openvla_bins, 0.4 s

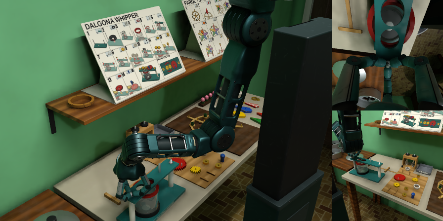R -115 281 1151, 0 89 45, 49 39 -78, 10, tips 0 -13 136, 12 7 136, -11 6 136. Base. Camera 1698, 0 -89 -45

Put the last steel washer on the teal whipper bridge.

128 130 129 128 128 128 0 128 128 128 128 127 128 128 128 128 128 128 128
